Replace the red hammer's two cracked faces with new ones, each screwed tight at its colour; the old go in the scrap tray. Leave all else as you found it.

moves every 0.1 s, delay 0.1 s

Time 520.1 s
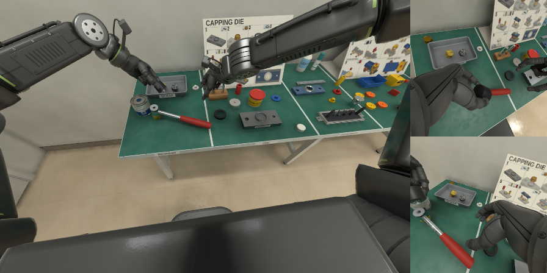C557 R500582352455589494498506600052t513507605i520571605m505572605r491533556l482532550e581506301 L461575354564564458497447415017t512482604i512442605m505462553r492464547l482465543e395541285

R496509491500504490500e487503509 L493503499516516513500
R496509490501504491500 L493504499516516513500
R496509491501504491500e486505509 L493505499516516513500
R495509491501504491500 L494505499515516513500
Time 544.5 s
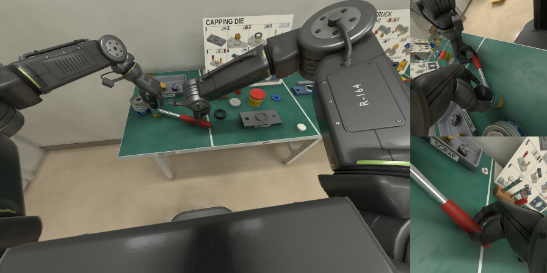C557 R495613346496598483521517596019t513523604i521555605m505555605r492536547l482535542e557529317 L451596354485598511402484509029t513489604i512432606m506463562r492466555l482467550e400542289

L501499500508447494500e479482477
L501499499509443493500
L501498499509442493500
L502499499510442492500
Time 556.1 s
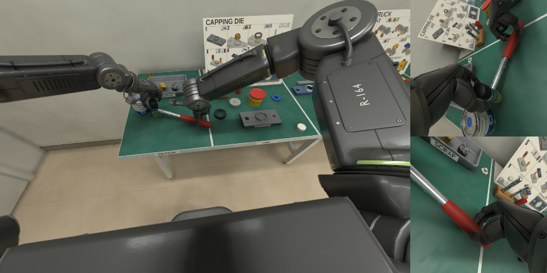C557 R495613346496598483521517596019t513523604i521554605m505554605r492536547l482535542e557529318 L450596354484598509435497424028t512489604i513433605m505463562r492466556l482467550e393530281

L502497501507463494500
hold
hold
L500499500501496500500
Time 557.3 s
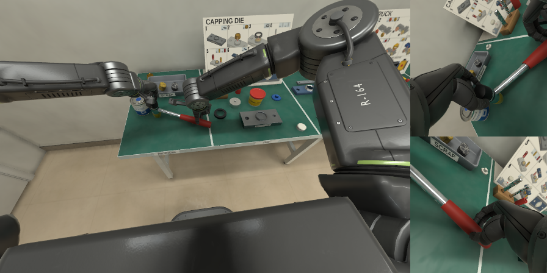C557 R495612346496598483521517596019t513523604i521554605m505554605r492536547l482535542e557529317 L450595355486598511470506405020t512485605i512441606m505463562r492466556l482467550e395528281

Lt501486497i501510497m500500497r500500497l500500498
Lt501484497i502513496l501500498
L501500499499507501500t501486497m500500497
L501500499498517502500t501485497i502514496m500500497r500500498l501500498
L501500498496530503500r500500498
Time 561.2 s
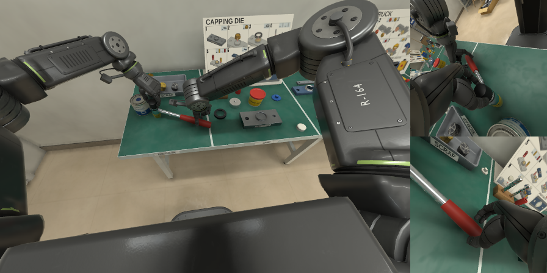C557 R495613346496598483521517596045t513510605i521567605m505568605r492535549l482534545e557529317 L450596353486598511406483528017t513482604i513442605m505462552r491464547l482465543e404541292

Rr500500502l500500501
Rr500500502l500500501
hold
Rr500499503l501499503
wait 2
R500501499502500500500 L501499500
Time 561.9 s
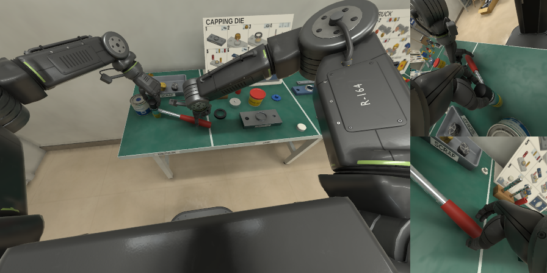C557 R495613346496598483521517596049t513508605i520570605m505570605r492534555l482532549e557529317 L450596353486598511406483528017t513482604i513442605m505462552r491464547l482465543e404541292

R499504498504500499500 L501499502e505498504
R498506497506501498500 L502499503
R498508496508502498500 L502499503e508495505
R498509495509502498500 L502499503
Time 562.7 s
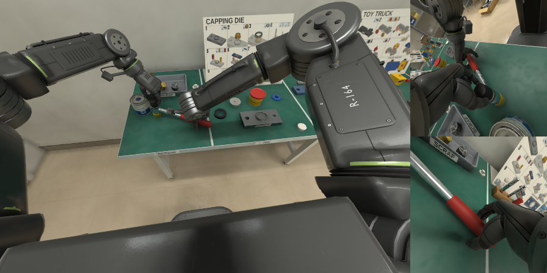C557 R494616345499600496523505597049t513508605i520570605m505570605r492534556l482532550e552530318 L451595356486598511406483529017t513481604i513442605m505462552r491464547l482465543e406539294

hold
hold
hold
hold
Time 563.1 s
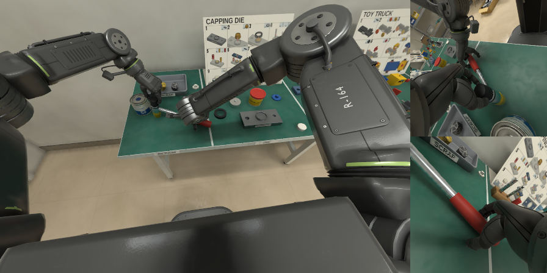C557 R494617345500600500524500597049t513508605i520570605m505570605r492534556l482532550e551530318 L451595356486598511406483529017t513482604i513442605m505462552r491464547l482465543e407539294

hold
R501499500t500503500i500497500m500497500
Ri500498500m500498500
R502498501t500510499i500495500m500495499r500500498l500501499
R502498501t500504500i500496500m500496500r499500500l500501500
Rt500504500 Lt501486497i501515496
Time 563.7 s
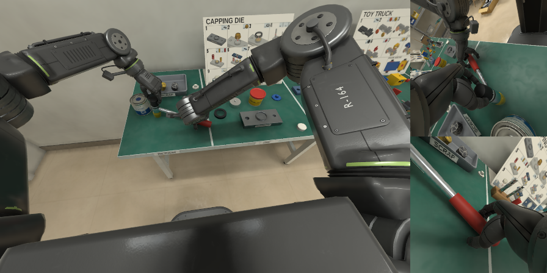C557 R494617345500600500524501597040t513514604i520567605m505567605r492534555l482533549e551530318 L451595356486598511406483529017t513482604i513442605m505462552r491464547l482465543e407539294

R501499501t501511498i500493499m500494499r500501499l500500499
Rt500501500i500499500m500499500r501500500l500499500
Rt500497500
Rt499494501r500500501l500500501
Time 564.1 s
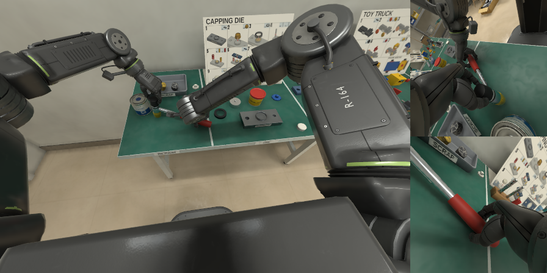C557 R494617346500600500524501597030t513520604i520562605m505562605r492534555l482533549e551530318 L451595356486598511406483529017t512482604i512442605m505462552r491464547l482465543e407539294

hold
Rt500501500i500498500m500498500 Lt502484496i503517495
Rt500505500 Lt502482495i503518494
Rt500502500 Li503519494
Rt500504500i500498500m500499500 Li502519494
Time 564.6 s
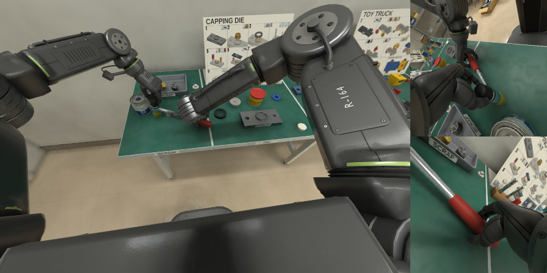C557 R494617346500600500524501597031t513518604i520562605m505562605r492534556l482533550e551530318 L451595356486598511406483529017t513481604i513442605m505462552r491464547l482465543e407539294

Rt501509498i500495499m500496499r500500498l500500498
Rt500499500i500499500m500500501r500499500l501500500
Rt500504499i500498500m500497500r500500499
Rt499496501i500500501m500499501r500500501l500500501
Rt500503500i500499500m500498499
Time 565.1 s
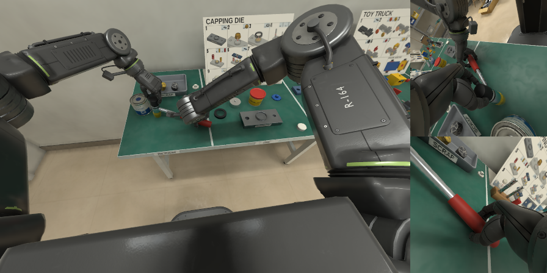C557 R494617346500600500524501597024t513522604i520559605m505559605r492534555l483533550e551530318 L451595356486598511406483529017t513482604i513442605m505462552r491464547l482465543e407539294

Rt500499501i500499500m500498500
Rt500502500i500498500
Rt500507498i500496499m500496499r500500498l500500499 L500499499
Rt500502500i500497500m500497500r500500501l501500500
Rt500504499m500498499r500500499
Rt501509498i499496499m500496499r500501498l500500498
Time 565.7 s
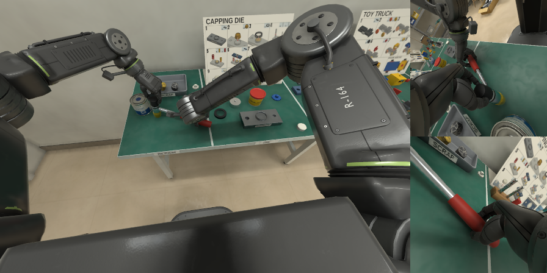C557 R494617346500600500524501597017t513526604i520555605m505555605r492534555l482533550e551530318 L451595356486598511406483529017t513481604i513442605m505462552r491464547l482465543e407539294

Rt501516495i499493498m500493497r500500497l500500498
Rt501514496l500500498
Ri500494498m499492497r500500498l501500498
Ri499494498m499491497r500500498 L500499499
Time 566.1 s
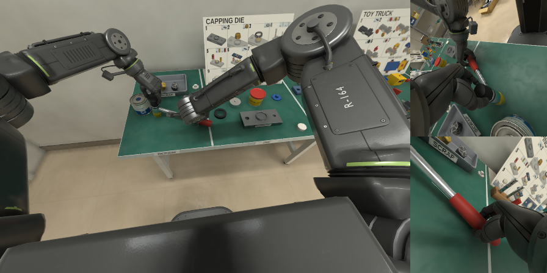C557 R494617346500600499524501597009t513532603i519552604m506554604r492534552l482533548e551530318 L451595356486598511406483529017t513481604i512442605m505462552r491464547l482465543e407539294

Rr500500498l500500498
Rr500500498l500500498
Rt501511496i500495499r500500498
hold
Rr500501498l500501499
Ri499495499l500501499
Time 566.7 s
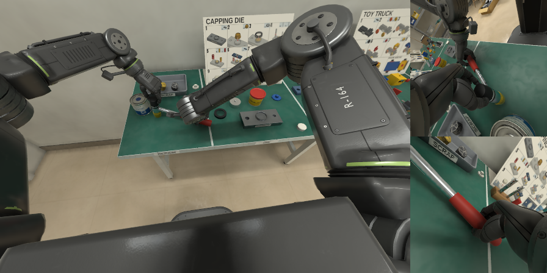C557 R494617346500600499524501597005t513533602i519550604m505551604r492534548l482534544e551530318 L451595356486598511406483529017t513481604i512442605m505462552r491464547l482465543e407539294

Rm500493498l500501499
Rr499501499l500501499
hold
Rt501511496i500494498m500493497
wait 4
R500498498
hold
hold
hold
Lt500486497i502514496
Lt500495499i501505499
Lt500501500i500499500
Lt500501500i500499500
Lt500501500i500498500
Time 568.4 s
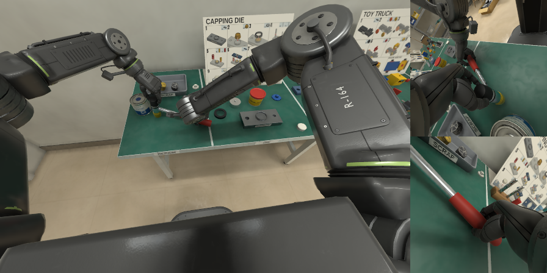C557 R494617345500600500524501597004t513533602i520550604m506550604r491535547l482535543e551530318 L451595356486598511406483529020t513484604i512440605m505462552r491464547l482465543e407539294

Rm499493496r500501499 Lt500502500i500498500
Lt500505500i500494500m500500502r500501501l500500501
Lt500506500i500494500m500501505r500502503l501502502
Lt500503500i500495500m500502506r500501505l500501503
Lm500501506l501502504
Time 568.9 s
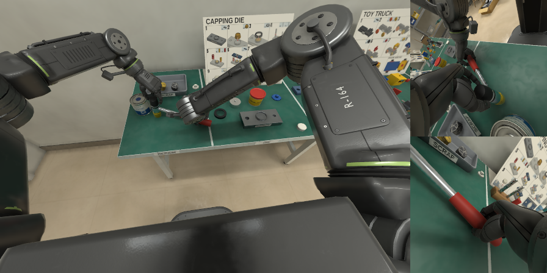C557 R494617345500600500524501597004t513533602i520549604m506549604r491536547l482535543e551530318 L451595356486598511406483529027t512489604i512434605m505463556r492466549l482466544e407539294

L500499499500499500500m500500505r500500502l500501505
L500499498500493498500r500499503
L500499498500484497500
L501499498502474496500m500500501r500500502
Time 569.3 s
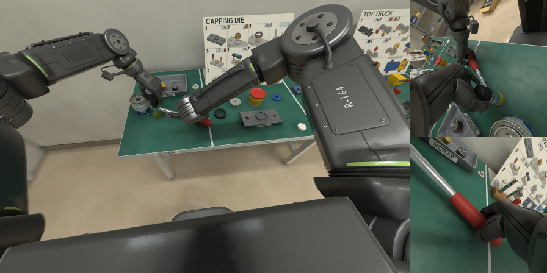C557 R494617345500600499524501597003t513533602i520549604m505549604r491536547l482535543e551530318 L450595356486599510405484525028t512489604i512433605m505464561r492466553l482468549e406539293

L500499498504464496500l500500501e478492482
L500499499506453495500r500501501
L500499499507444494500e477476475
L501498499508440493500
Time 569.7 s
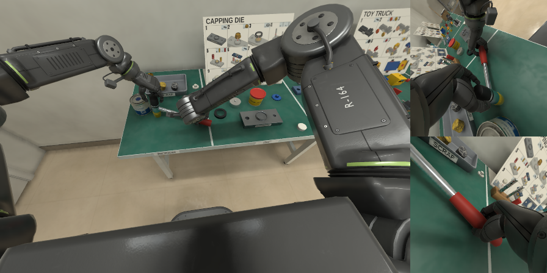C557 R494618346500600499523501597003t513533602i520549604m505549603r491536547l482535543e551532319 L450597357486599508402487484028t512489604i512433605m505464562r492466555l482468550e400538288

L501498499509439493500r500500501
L502498498509442493500e505460489
L502498497508445494500e504479495
L503498498508447494500e500501501
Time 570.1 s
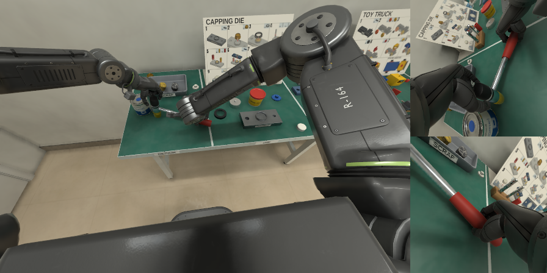C557 R494617345500600499524501597003t513533602i520549604m505549603r491536547l482535543e551531318 L450596357486599508432496427028t512489604i512433605m505464562r492466556l482468550e397526282

L502497500508449494500
L501497502508456495500
L501497502506470497500
hold
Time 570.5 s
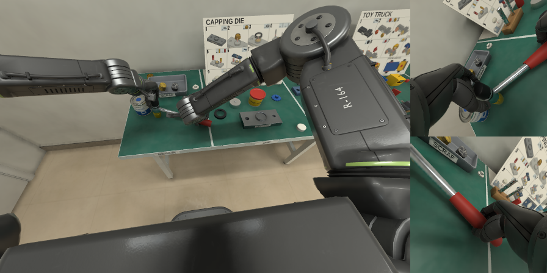C557 R494618345500600500524501597003t513533602i520549604m505549603r491536547l482535543e551531318 L450596357488599508477505403028t512489604i512433605m505464562r492466556l482468550e397526282

L501499499502493500500
Lt500496500i500504500
Lt500495500i500505500
Lt500495500i500505500
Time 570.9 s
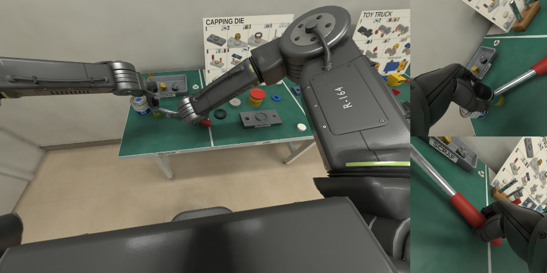C557 R494618345500600500524501597003t513533602i520549604m505549603r491536547l482535543e551531318 L450596357488599509487507401025t513487604i512435605m505464562r492466556l482468550e398527284

Lt500496500i500506500
Lt500496500i500506500
Lt500496500i500501500
Lt500499500i500503500
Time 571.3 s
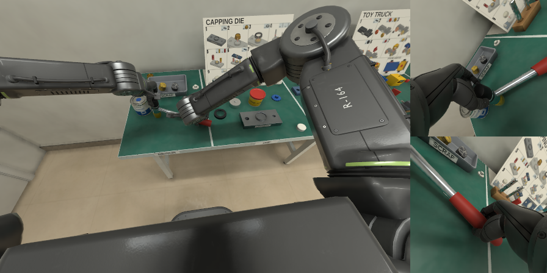C557 R494618345500600500524500597002t513534602i520549604m505549603r491536547l482535543e551531318 L450596357487599509487507401019t513483605i512440606m505464562r492466556l482468550e398527284

Rt500509497 Lt500495499i501508498m500500499r500500499l500500499
Lt501490498i502514497m500500497r500500497l501500498
Lt501487497i502515496
L501499499500503500500m500500497l501499498
L501499499498513501500t501486497i502514496m500500497r500500498l501500498
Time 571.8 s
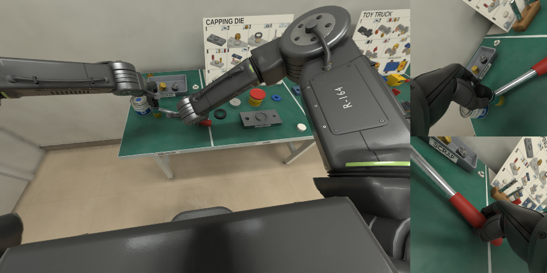C557 R494618345500600500524500597002t513534602i520549604m505549603r491536547l482535543e551531318 L450596357487599509487507401017t513482604i513441605m505464560r492466553l482468549e398527284

L501499498496526502500r500500498
L501499498494540504500m500500497r500500498l500500498e490506492
L501499498494549504500
L501499499494554504500m500500497r500500498l500500498
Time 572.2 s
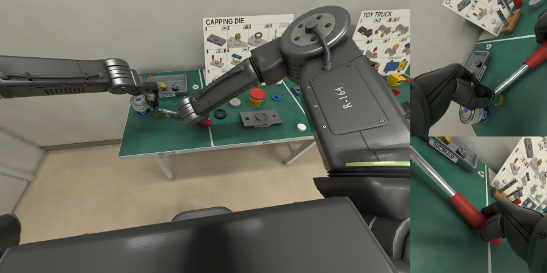C557 R494618345500600500524500597002t513534602i520549604m505549603r491536547l482535543e551531318 L450596356487599508465503406017t513482604i513442605m505464557r492466551l483467546e396527282

L501499500494556504500
L501499500494557504500
L501499499494558503500m500499499r500499498l500499499
L502499498493559503500
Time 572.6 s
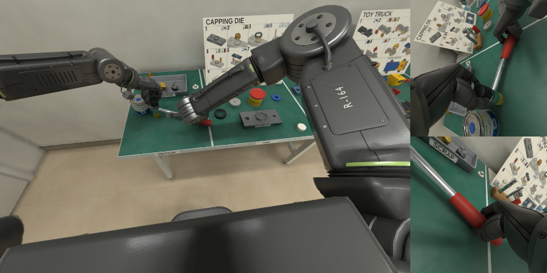C557 R494617345500600500524500597002t513534602i520549604m505548603r491536547l482535543e551531318 L450596356486599508419493441017t514482605i513442605m506464554r492466549l483467545e394533282

L502499498493557503500e526518527
L502499498493551503500
L502499498495542502500
L502499497497528501500
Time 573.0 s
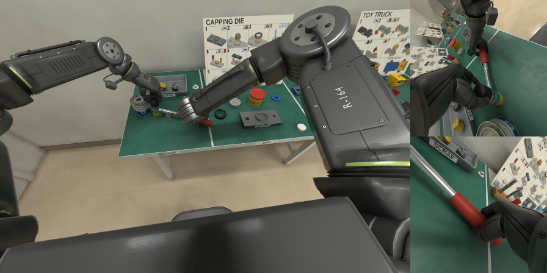C557 R494618345500600500524500597002t513534602i520549604m505548603r491536547l482535543e551531318 L450596356487599509401487498017t514482605i513442605m505463553r492465548l482466544e400540289

L502499497498515501500
L501499498
hold
hold
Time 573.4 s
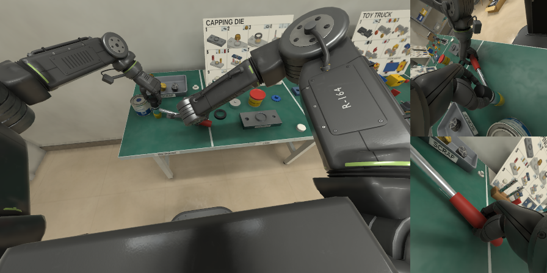C557 R494618345500600500524500597002t513534602i520549604m505548603r491536547l482535543e551531318 L451596356489599508403487522017t514482605i513442605m505463553r492465548l482466544e405542293

hold
Lt499491498i501508498r500499499
Lt500498500i500502500r500500499
Lt500501500i500499500r500501500
Lt500501500i500498500r500501500
Rt502509497i499495499 Lt500501500i500498500
Lt500502500i500497500
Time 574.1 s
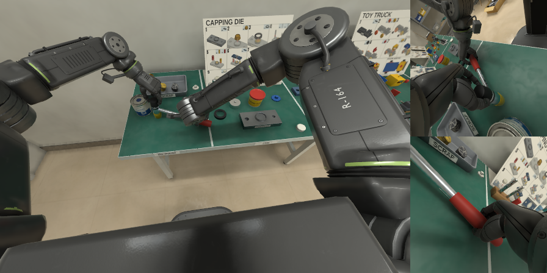C557 R494618345500600500524500597002t513534602i520549604m505548603r491536547l482535543e550531318 L451596356488599508404486523020t514484605i513440605m505463553r492466548l482466544e405542293

Lt500505500i500494500m500500502r500500501l500500501
Lm500500505r500500503l500500503
Lt499502500i500496500m500501506r500501503l500501502
Lm500501506r500500505l500501504
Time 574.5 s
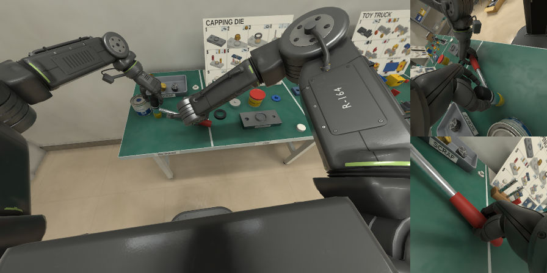C557 R494618345500600500524501597002t513534602i520549604m505548603r491536547l482535543e550531318 L451596356488599508404486523027t513489605i513435605m506463556r492466550l482466546e405542293

L501499499501498500500m500500504
Rt501510497i499494498m499494498 L501499499502491499500m500500503l500500503
L501499499503482499500r500500502e489495491
L500499499504472498500
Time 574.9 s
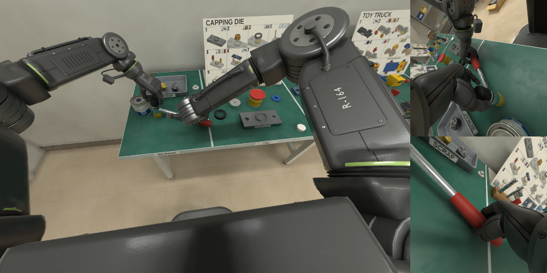C557 R494618345500600499524501597002t513534603i520549604m505548603r491536547l482535543e550531318 L451597356488599509403486518027t513488605i513434605m505464562r492466554l482467549e404542292

L500499499505463497500
L500499499506452496500e477484477
L500499499507444494500
L501499499508441494500
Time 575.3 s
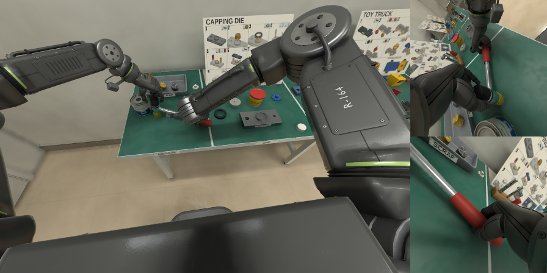C557 R494617345500600499524501597001t513534603i520549604m505547604r491536547l482535543e551531318 L450596356486599508404488476027t513488605i513434605m505464562r492466555l482467550e398538287

L501499498508441493500
L502498498508442493500e498481491
L502498498509442493500
L502498499509445494500
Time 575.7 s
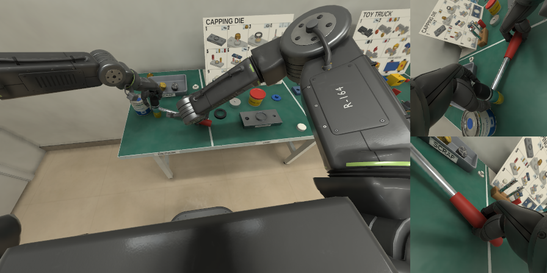C557 R494617345500600499524501597001t513534603i520549604m505547604r491536547l482535543e551531318 L450596356486599507437497422027t513488605i513434605m505464562r492466555l482467550e395529282

Rt501511496i499493498m500494497 L502497501509450495500
L502497501507464496500
L501497501
hold
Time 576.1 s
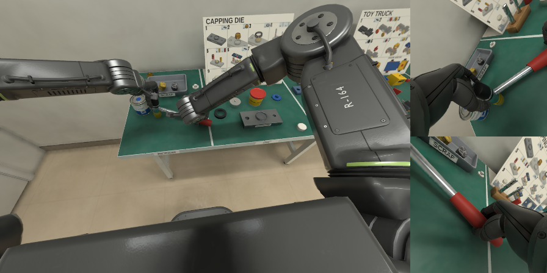C557 R494617345500600499524501597001t513534603i520549604m505547604r491536547l482535543e551530318 L450595357488599508482506402027t513488605i513433605m505464562r492466555l482467550e396529283

Lt500498500i500501500
Lt500495500i500505500
Lt500495500
Lt500495500i500505500
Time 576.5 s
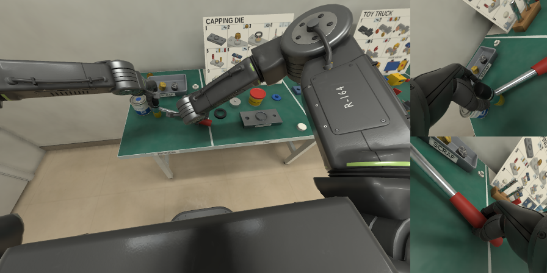C557 R494617345500600499524501597001t513534603i520548604m505547604r491536547l482535543e551530318 L450595357488599509487507401023t513486605i513436605m505464562r492466555l482467550e397529283

Lt500495500i500499500
Lt500495500i500499500
Lt500495500
Lt500495500
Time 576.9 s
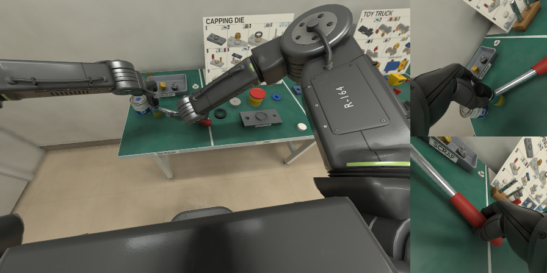C557 R494617345500600500524500597001t513534603i520548604m505547604r491536547l482535543e551530318 L450595357488599509487507401018t513480605i513436605m505464562r492466555l482467550e397529283

Lt500499500
L501499499499509501500t500495498i500506499
L501499499497520502500t500491497i501512498m500500498r500500498l500500498
L501500498495534503500t501487496i502515497m500500497l501500498
